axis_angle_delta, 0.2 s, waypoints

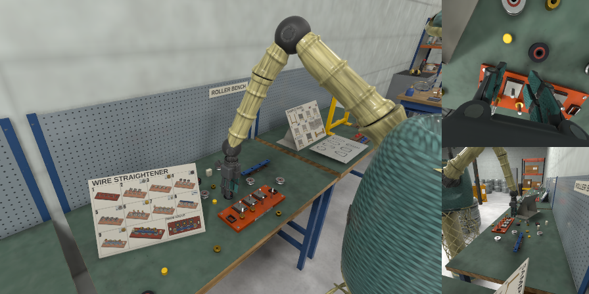R 665 -228 99, 0 0 -100, -35 -94 0, 45. Base. Camera 290 603 808, 41 -79 -46, -88 -47 2

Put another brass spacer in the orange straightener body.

position: 4.3 -2.7 -0.6; rotation: -0.45 -0.89 0.08 0.3
base: 0.0 0.0 0.0
